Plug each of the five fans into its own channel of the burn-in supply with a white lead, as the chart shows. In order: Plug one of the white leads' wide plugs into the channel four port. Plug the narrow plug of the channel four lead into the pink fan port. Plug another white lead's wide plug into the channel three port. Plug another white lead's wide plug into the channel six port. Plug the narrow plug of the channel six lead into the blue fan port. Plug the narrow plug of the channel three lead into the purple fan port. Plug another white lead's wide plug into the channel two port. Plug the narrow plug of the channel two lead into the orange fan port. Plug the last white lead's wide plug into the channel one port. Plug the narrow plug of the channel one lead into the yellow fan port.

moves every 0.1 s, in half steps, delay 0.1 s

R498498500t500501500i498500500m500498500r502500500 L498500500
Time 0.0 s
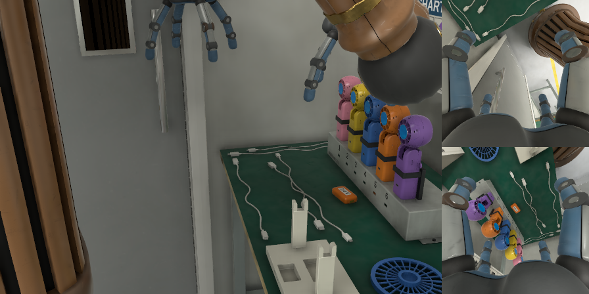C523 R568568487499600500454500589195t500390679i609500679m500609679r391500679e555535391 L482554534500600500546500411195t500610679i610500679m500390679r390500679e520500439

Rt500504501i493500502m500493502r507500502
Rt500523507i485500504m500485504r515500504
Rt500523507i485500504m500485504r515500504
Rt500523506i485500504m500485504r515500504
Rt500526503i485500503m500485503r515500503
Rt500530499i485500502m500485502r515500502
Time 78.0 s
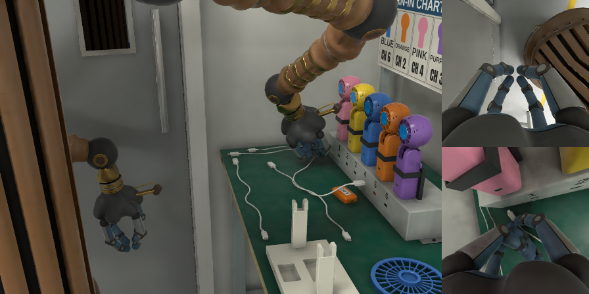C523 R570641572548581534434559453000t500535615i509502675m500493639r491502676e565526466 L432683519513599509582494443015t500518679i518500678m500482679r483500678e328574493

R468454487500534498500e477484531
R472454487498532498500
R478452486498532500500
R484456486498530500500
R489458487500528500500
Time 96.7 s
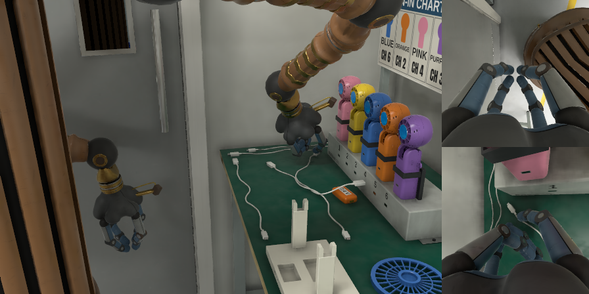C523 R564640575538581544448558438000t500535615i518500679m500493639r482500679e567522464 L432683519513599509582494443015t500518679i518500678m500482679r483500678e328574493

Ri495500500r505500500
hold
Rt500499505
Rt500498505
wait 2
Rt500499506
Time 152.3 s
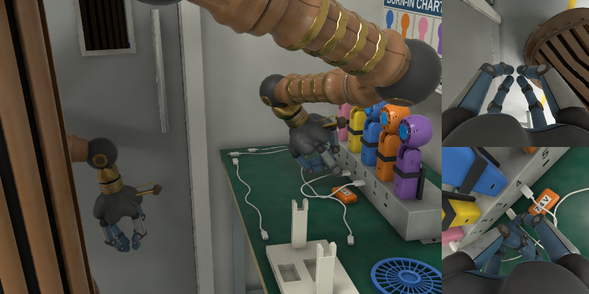C523 R573637530558581506420559490000t500535615i510501678m500493639r491501677e575549435 L432683519513599509582494443015t500518679i518500678m500482679r483500678e328574493

R508498497
hold
R502500500
R502502500
R502504500
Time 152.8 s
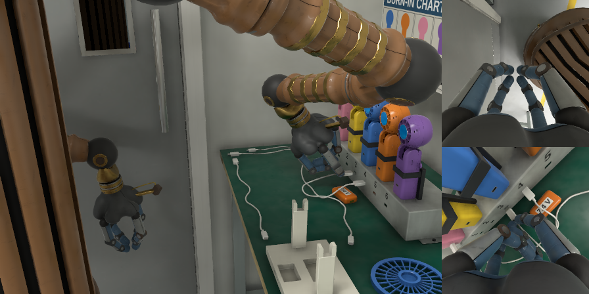C523 R575637530558581506420559490000t500535615i510501678m500493639r491501677e575549435 L432683519513599509582494443015t500518679i518500678m500482679r483500678e328574493

R502504500
R504500500
R504498498
R506496497
R506496497
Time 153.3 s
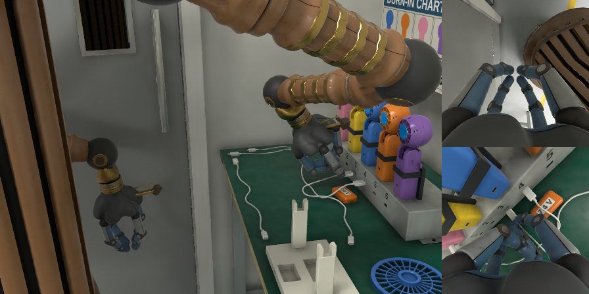C523 R576638530558581506420559490000t500535614i510502678m500493639r491502677e575549435 L432683519513599509582494443015t500518679i518500678m500482679r483500678e328574493

R508496497
R508496497
hold
R506498497
hold
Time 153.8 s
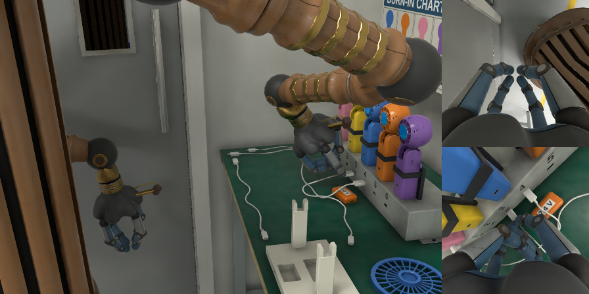C523 R576638530558581506419558490000t500535615i510503678m500493640r491504677e575549434 L432683519513599509582494443015t500518679i518500678m500482679r483500678e328574493

hold
Ri499495501r501494501
Rt500499506i497492500r504491500
Rt500499507i495490499r506490499
Ri495491499r506491499
Ri496497499r504497499
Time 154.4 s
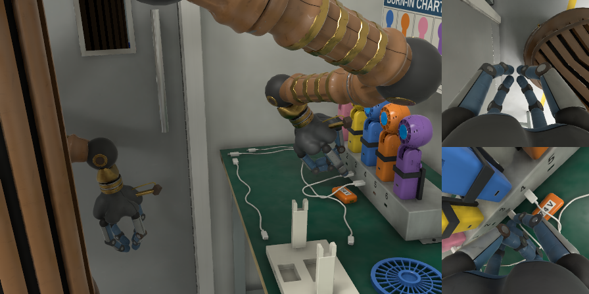C523 R577638530558581506420559490000t500535614i510496679m500493639r491497679e575549434 L432683519513599509582494443015t500518679i518500678m500482679r483500678e328574493

Ri496503498r503503499
hold
Rt500499504i502507500r498506500
Ri506510501r495507501
Rt500499505i504507500r495506501
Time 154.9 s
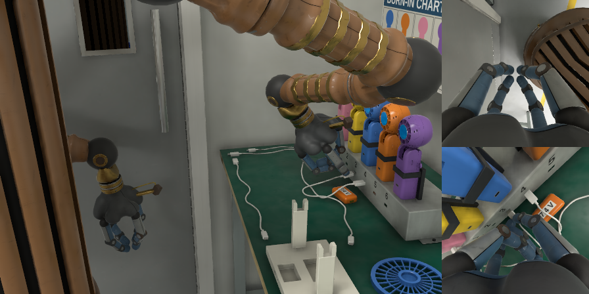C523 R577638530558581506420559490000t500535615i509497679m500493640r491497680e575549434 L432683519513599509582494443015t500518679i518500678m500482679r483500678e328574493

Rt500499506i500501499r500502499
Rt500500507i498497499r502498498
Ri498496499
hold
Rt500499507i499499500r501499500
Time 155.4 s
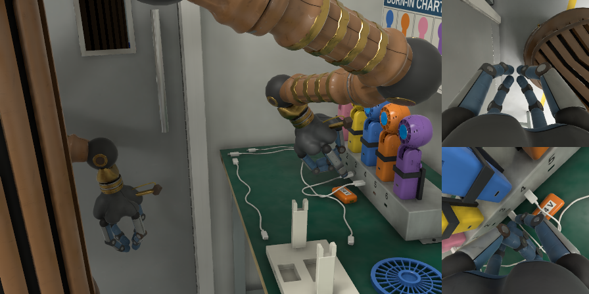C523 R577638530558581506420559490000t500535615i511502679m500493639r489501679e575549434 L432683519513599509582494443015t500518679i518500678m500482679r483500678e328574493

Rt500499505
R502500500
R506502499
R506502499
R508500497t500499506
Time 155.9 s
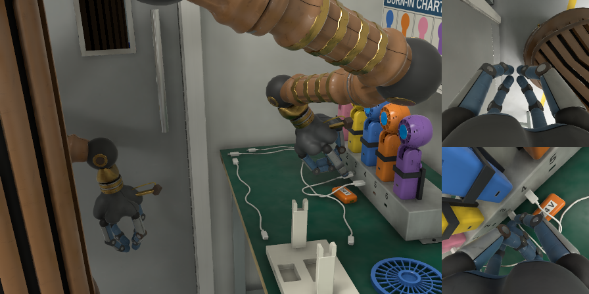C523 R578638530558581506420559490000t500535615i510500679m500493639r490500679e575549434 L432683519513599509582494443015t500518679i518500678m500482679r483500678e328574493

R506498497t500499507
R506498499
R508498499
R508498499
R504498498t500499505
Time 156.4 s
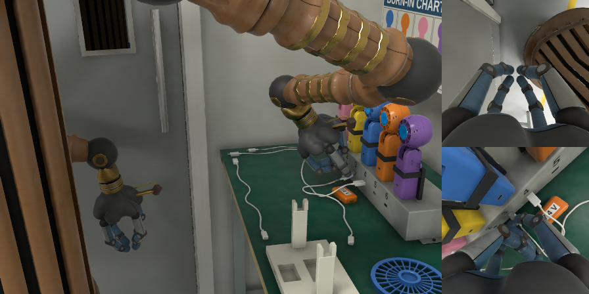C523 R580638531558581506420559490000t500535615i510500679m500493639r490500679e575549434 L432683519513599509582494443015t500518679i518500678m500482679r483500678e328574493

hold
hold
hold
Rt500499506i506500501r494500501
Rt500499507
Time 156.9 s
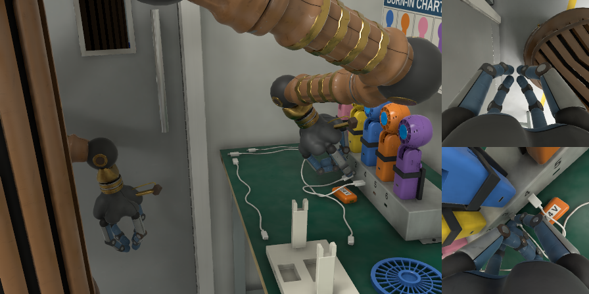C523 R580638531558581506420559490000t500535615i510500679m500493639r490500679e575549434 L432683519513599509582494443015t500518679i518500678m500482679r483500678e328574493

Ri506500501r494500501
Ri506500501r494500501
Ri506500500r494500500
Rt500499505
Rt500499504i502500499r498500499
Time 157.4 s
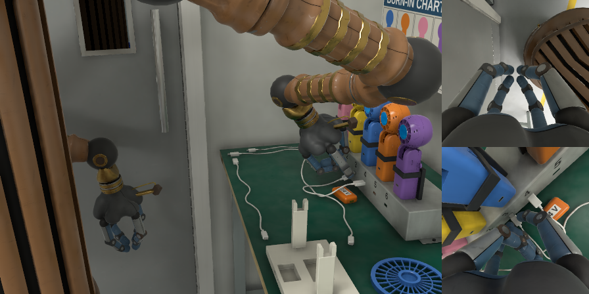C523 R580638531558581506420559490000t500535615i518500680m500493640r482500680e575549434 L432683519513599509582494443015t500518679i518500678m500482679r483500678e328574493

hold
Rt500499505
Rt500499506
Rt500500507
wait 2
R494504497501502494500t500499507
R488508497502502486500t500499505
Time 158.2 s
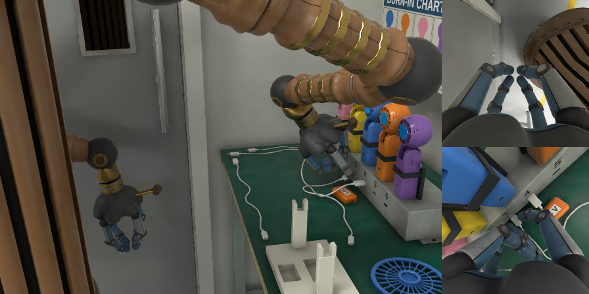C523 R580638531558581506420559490000t500535615i520500679m500493639r480500679e575549434 L432683519513599509582494443015t500518679i518500678m500482679r483500678e328574493

R486510498502502484500e486506524
R486510498502500484500
R488510497502500484500
R488510497502502484500t500499506
R488510497500502484500t500499507
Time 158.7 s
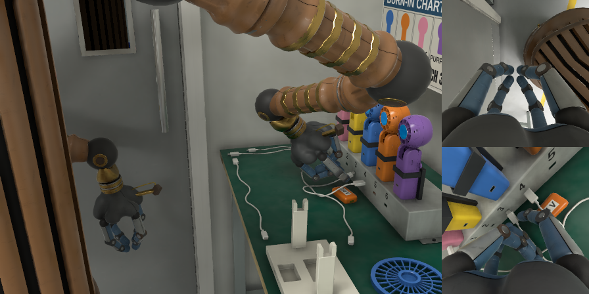C523 R577641531569572507429570492000t500535615i520500679m500493639r480500679e572551439 L432683519513599509582494443015t500518679i518500678m500482679r483500678e328574493

R488508497501502486500
R492504497501500492500
hold
Rt500499505
Rt500499504
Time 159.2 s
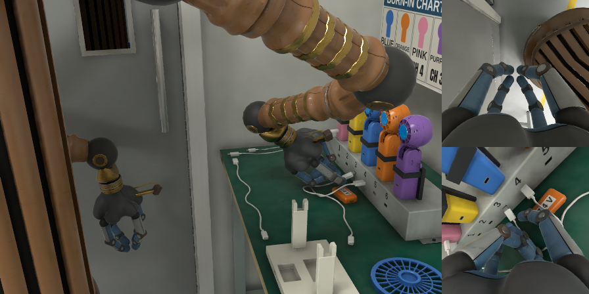C523 R575643530576565507436576494000t500535615i520500679m500493640r480500679e568554443 L432683519513599509582494443015t500518679i518500678m500482679r483500678e328574493

hold
Rt500499505i494500499r506500499
Rt500499506
Rt500500507i494500499r506500499
Ri494500499r506500499
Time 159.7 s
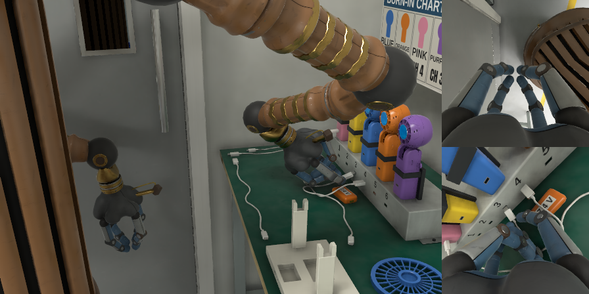C523 R575643530576565507435576494000t500535614i515500678m500493639r485500678e568554443 L432683519513599509582494443015t500518679i518500678m500482679r483500678e328574493

Ri494500499r506500499
Rt500499507i494500499r506500499
Rt500499505i497500500r504500500
Ri500500501m500494490r506500499
Ri498500501
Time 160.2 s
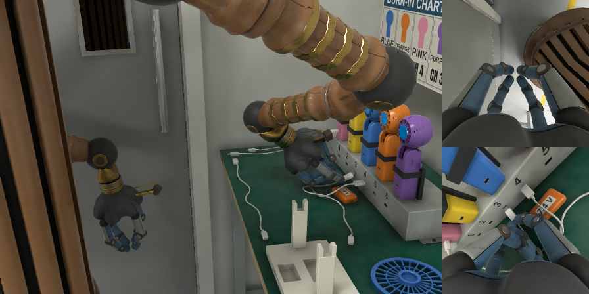C523 R575643530576565507435576493000t500535615i510500678m500493640r490500678e568554443 L432683519513599509582494443015t500518679i518500678m500482679r483500678e328574493

Ri497499500r505500499
Rt500499506i496499499r503500499
Rt500499507i495499498r501500500
Ri495499497m500494491r499499499
Ri505499501r494499501
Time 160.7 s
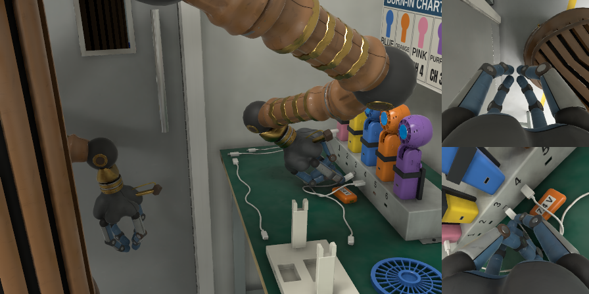C523 R575643530576565507435576494000t500535615i510500680m500493639r492500679e568554443 L432683519513599509582494443015t500518679i518500678m500482679r483500678e328574493

Ri506499501r494500501
Rt500499505i506499501r494500501
Ri506500501r494500501
Ri502501500r497500499
Rr499500499
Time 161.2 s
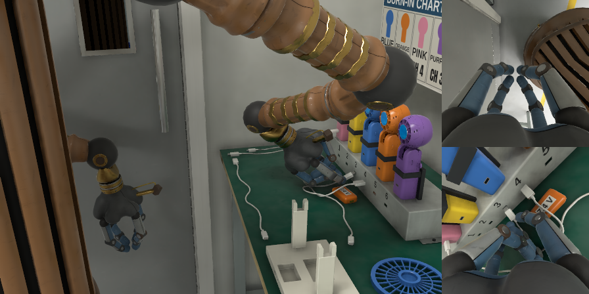C523 R575643530576565507435576494000t500535615i516499680m500493640r484500680e568554443 L432683519513599509582494443015t500518679i518500678m500482679r483500678e328574493

Rt500499506i500501499
Rt500499507r499500500
Ri501500499
Rm500494491
hold
